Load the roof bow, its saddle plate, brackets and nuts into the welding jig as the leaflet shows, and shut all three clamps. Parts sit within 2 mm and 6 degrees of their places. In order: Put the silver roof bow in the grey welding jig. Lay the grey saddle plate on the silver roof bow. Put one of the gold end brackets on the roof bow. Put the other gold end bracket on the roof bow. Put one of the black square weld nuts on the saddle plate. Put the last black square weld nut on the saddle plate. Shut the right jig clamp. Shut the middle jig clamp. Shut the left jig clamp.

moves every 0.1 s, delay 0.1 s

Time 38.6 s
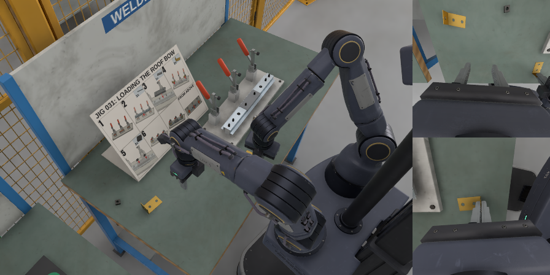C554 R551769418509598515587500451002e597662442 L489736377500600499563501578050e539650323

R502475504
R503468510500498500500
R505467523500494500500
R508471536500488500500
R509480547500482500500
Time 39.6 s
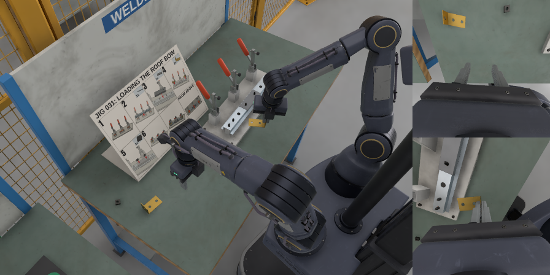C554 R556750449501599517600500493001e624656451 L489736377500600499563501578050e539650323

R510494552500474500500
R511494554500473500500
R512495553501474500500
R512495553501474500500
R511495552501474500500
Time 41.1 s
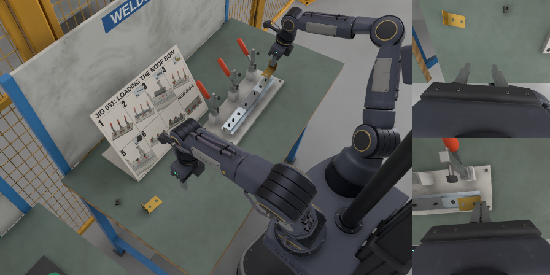C554 R569747518485599509556501583001e642671471 L489736377500600499563501578050e539650323

R500503499
R500500499
hold
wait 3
R500499498
hold
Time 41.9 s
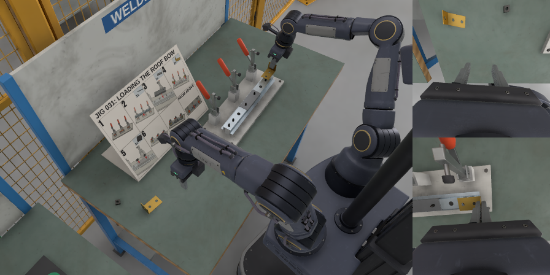C554 R569750518486598510556500583001e641671472 L489736377500600499563501578050e539650323

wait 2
R501500499
R502501499
R502503499
R501504499
R501505499
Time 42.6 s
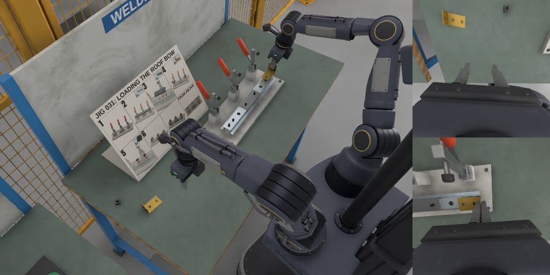C554 R569750518485598510556500583001e642671472 L489736377500600499563501578050e539650323

R501505499
R501505499
R500505499
R500505499
R500504499
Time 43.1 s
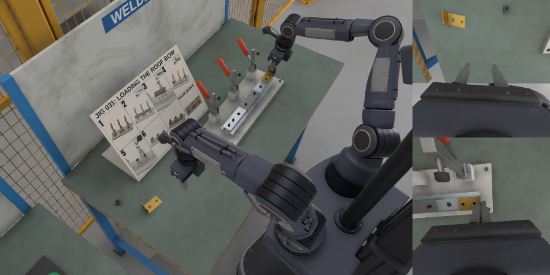C554 R569754518485598510556500583001e641672472 L489736377500600499563501578050e539650323

R501503498500500501500
hold
R500500499
R500501499500500500515
R500501499500500500512
hold
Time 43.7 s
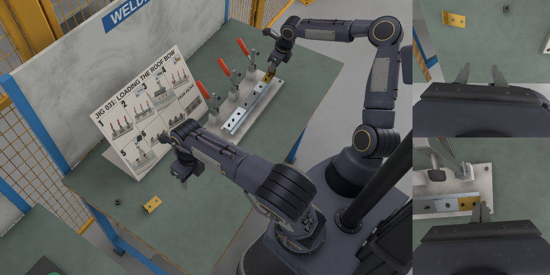C554 R569755518485598510556500583001e641673473 L489736377500600499563501578050e539650323

hold
hold
hold
hold
hold
R501493499 L496502498501500500472
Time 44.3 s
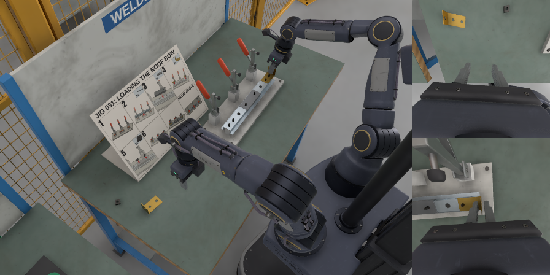C554 R569756518485598510556500583013e641673473 L489736377500600499563501578050e539650323

R501487499 L489506496
R501478498 L478512494501501502500
R504472497 L469517493502502503500
R513475493499502499500 L460522491504503505500
R524483488499504498500 L457523490505503505500
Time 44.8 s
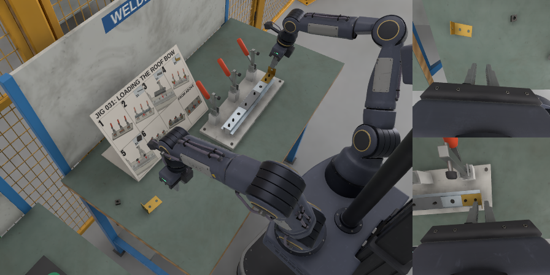C554 R570746517485598510556500583013e643670470 L478742375498600502564500577022e535651326

R536488482498509497500e521484479 L455524489505503506500
R543490478497512496500 L455524489505503506500
R547492475495514496500 L458522490504503505500
R547492474495515496500 L464519492504503504500
R546492474495515495500 L476513494
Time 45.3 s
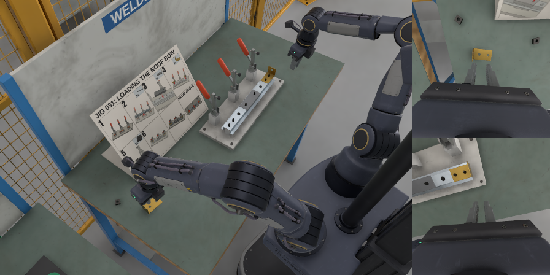C554 R591741507492599507571501571013e653660457 L455754369490599510568500573022e522656330

R547491474495514495500 L485508495501500502500
R542492477495512497500 L494502498
R536493481496510498500 L498500499500500501500
R526495487
R516497491499502499500
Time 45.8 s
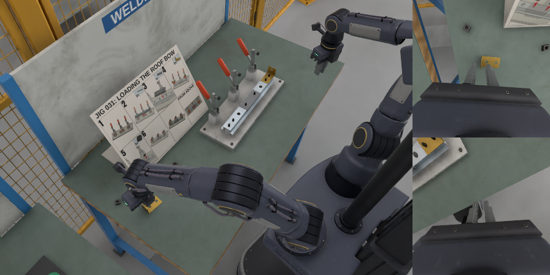C554 R612737495499600501585500553013e658652439 L449757368487599512569500573022e517660331

R507499496
hold
hold
R501499499
L501500500
L501505500
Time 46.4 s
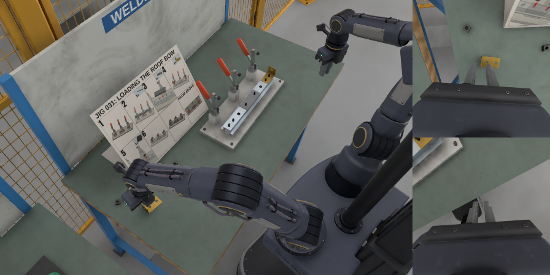C554 R614736494500600500585500553013e659650435 L449758368487599512569500573022e517660331

L502511499
L502518499
L502523499
L501520499
L501515499
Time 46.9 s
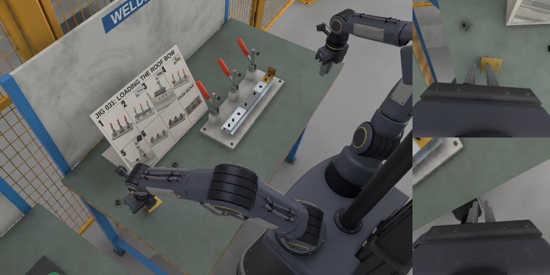C554 R614736494500600500585500553013e659650435 L450765368487599512569500572022e514662332

L500507499
hold
hold
L501499499500500500478
hold
hold
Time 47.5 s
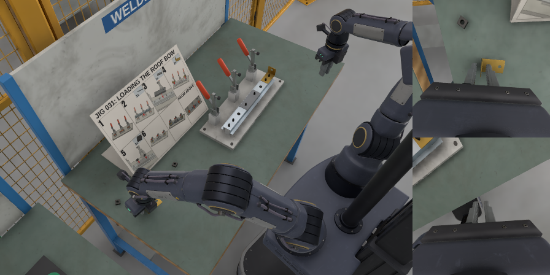C554 R614736494500600500585500553013e659650435 L450769368487599512569500573022e512663332

hold
hold
hold
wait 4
L500499500
hold
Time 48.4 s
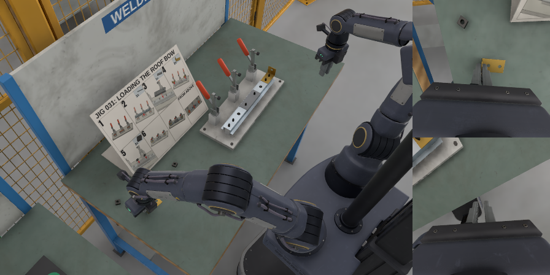C554 R614736494500600500585500553013e659650435 L450769368487599512569500573002e512663332

L500499499
hold
hold
L501493500
L501487500
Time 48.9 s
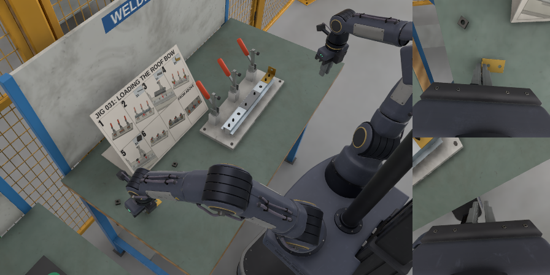C554 R614736494500600500585500553013e659650435 L449769368488599512569500572002e512663332

L503479502
L507476506
L516480515
L524487524
L531491533500499500500
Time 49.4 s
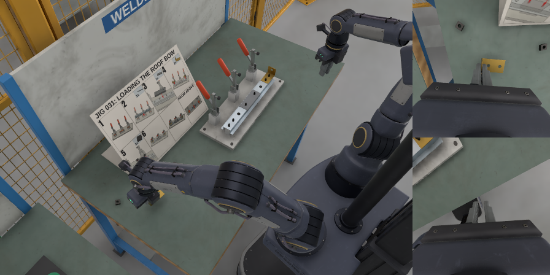C554 R614736494500600500585500553013e659650435 L454759372487599512569500572002e517659332

L535492537500497500500
L537492538500497500500
L537491538500497500500
L537491539501497499500
L537491537501497499500
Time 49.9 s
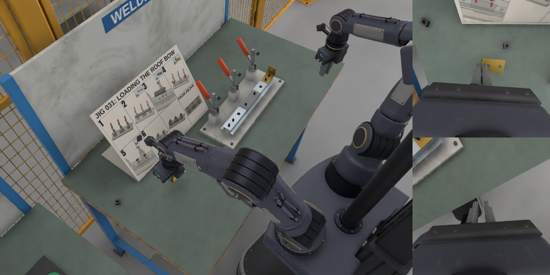C554 R614736494500600500585500553013e659650435 L472755392486598511565501576002e524655336

L537491538500497500500
L537492538500497500500e503499514
L537492538
L536492538501498500500
L536492539500497500500
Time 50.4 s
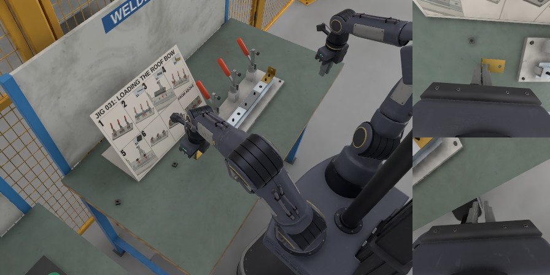C554 R614736494500600500585500553013e659651435 L491751412486599510562500579002e527654343

L537492539500497499500
L537491538500497499500
L537491537501497500500
L534492535501498500500
L532493533500498500500
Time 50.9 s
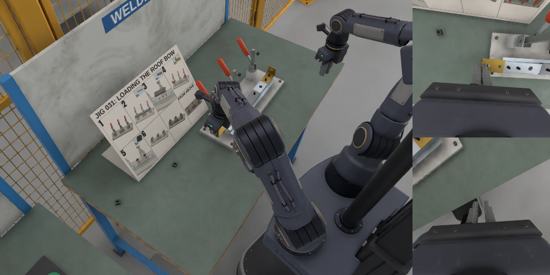C554 R615736494500600500585500553013e659650435 L510747433486599510557500582002e530654356

L526497526
L519502519
L509507508501500500500
L503509502
L500507499
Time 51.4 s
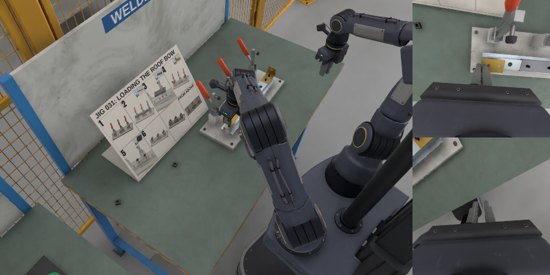C554 R615736494500600500585500553013e659650435 L520748444486599509556500583002e533656367

L499503499
hold
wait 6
L500500498
L500502498
L499503498
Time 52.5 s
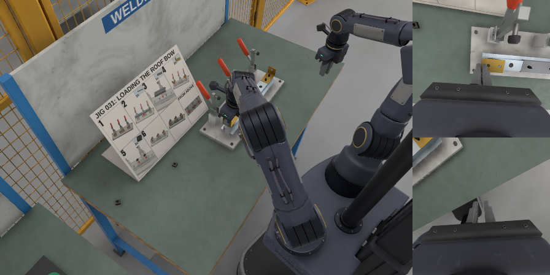C554 R615736494500600500585500553013e659650435 L520749444486599510556500583002e533656368

L500504498
L500505499
L500505499
L500505499
L500505498
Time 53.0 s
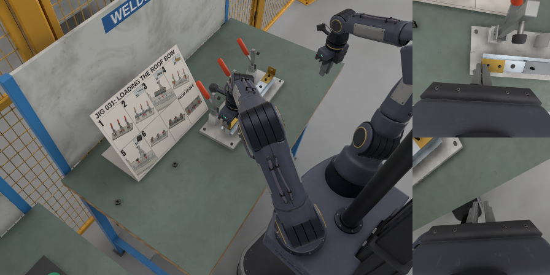C554 R615736494500600500585500553013e659650435 L519752444486599510556500583002e532657369

L500505499
L500505499
hold
L500501499
L500500499
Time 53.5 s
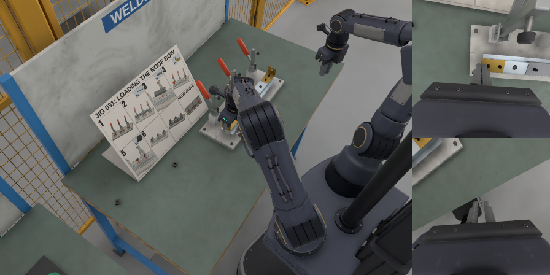C554 R615736494500600500585500553013e659650435 L519755444486599510556500583002e532657370

L500500499500500500514
L500500499500500500512
hold
hold
hold
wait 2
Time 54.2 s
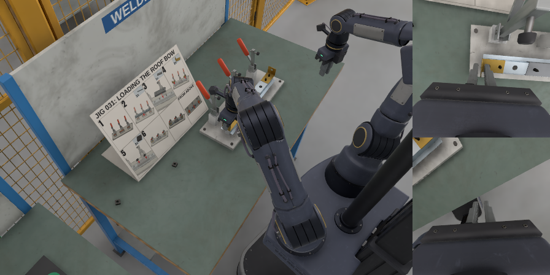C554 R615736494500600500585500553013e659651435 L519755444486599509556500583014e532658370

hold
L500493498
L500486498
L500476499
L499469498500500500520
L493472492500503500500
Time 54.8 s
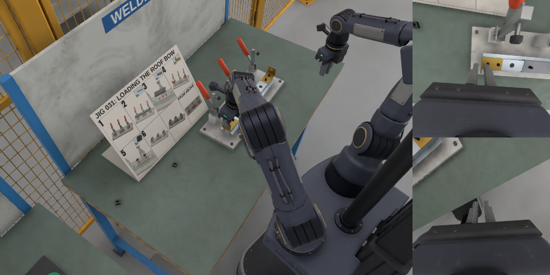C554 R615736494500600500585500553013e659650435 L519748443486599510556500583014e533656368

L486482486500507500500
L477492480500515500500
L473501477499524500500
L468509477499529500500
L466514479499532499500
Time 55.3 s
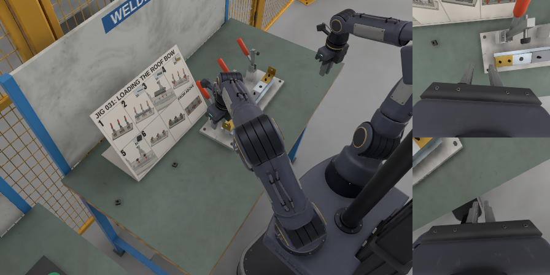C554 R615736494500600500585500553013e659651435 L509742435489599512576501565034e530654357

L466516480499532499500
L465517479499533500500
L466518478500533500500
L467517479500533500500
L468517479499533500500
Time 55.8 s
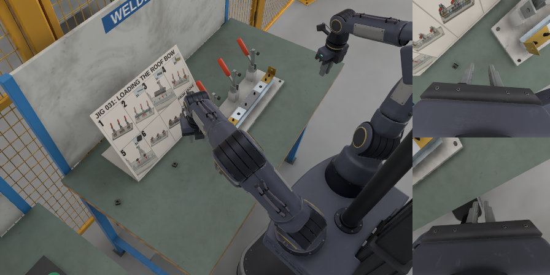C554 R615736494500600500585500553013e659650435 L491751424498599515599500512034e519659350

L468516479499532501500e476518491
L468517479499529501500
L470516480500524500500
L478512486500514500500
L486507490500506501500
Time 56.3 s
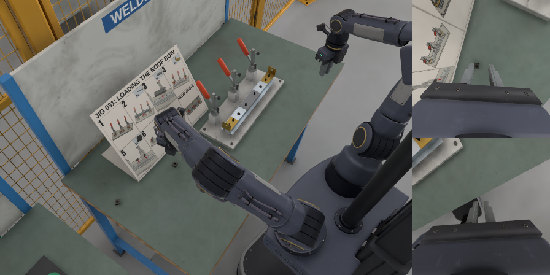C554 R614736494500600500585500553013e659651435 L475760414505599513593500463034e507668345

L493503495500502501500
hold
hold
hold
hold
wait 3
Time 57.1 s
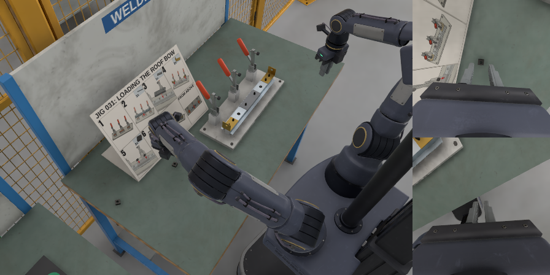C554 R614736494500600500585500553013e659651435 L472762413505599513592500460034e505670344

hold
L501505500
L501511500
L500519500
L500523500
L501520500
L500513500
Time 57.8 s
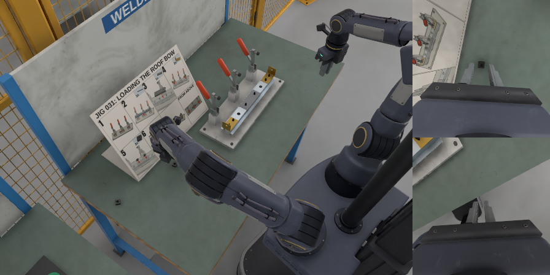C554 R614736494500600500585500553013e659651435 L472769413505599512592500460034e503672346

L500507499
hold
hold
L501499500500500500467
hold
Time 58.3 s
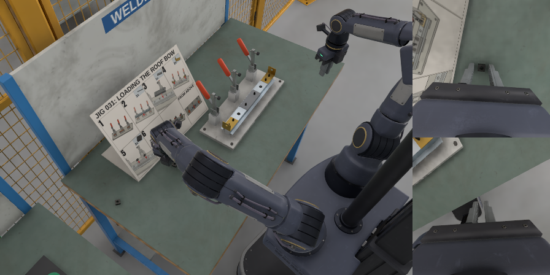C554 R614736494500600500585500553013e659650435 L472773413505599513592500460034e502674347

hold
hold
hold
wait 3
L500493499
L501486499
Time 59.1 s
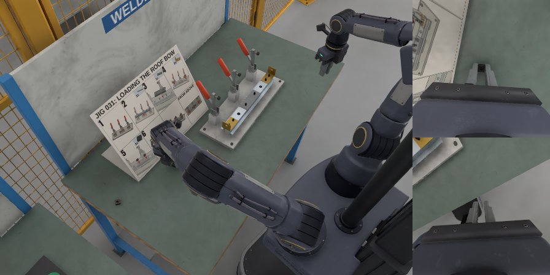C554 R614736494500600500585500553013e659651435 L472773413505599513592500460016e502674347

L503477502
L507472506500499500500
L517471514500495500500
L527473521500491500500
L534475527500484500500
